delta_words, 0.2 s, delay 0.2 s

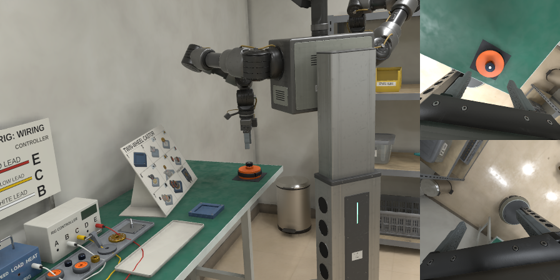R 723 186 2166, 0 100 0, 46 0 -89, 110. L 134 475 1856, 1 100 1, 17 -1 98, 80. Base. Camera 631, -2 23 97, 100 8 0

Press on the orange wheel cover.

R right 1 down 1 tipaway 0 L left 1 up 19 away 1 tipnear 1 B500500500
